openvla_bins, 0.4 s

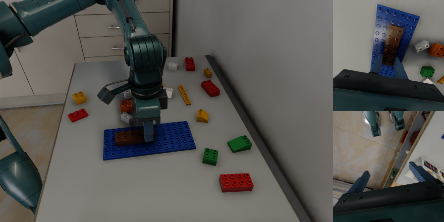R -393 61 190, -2 75 66, 73 -44 52, 110. L -46 48 582, -2 75 66, -17 -66 74, 30. Base. Camera 463, 2 -75 -66

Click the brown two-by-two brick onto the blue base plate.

128 128 128 128 128 128 255 128 131 131 128 128 128 51 128 128 128
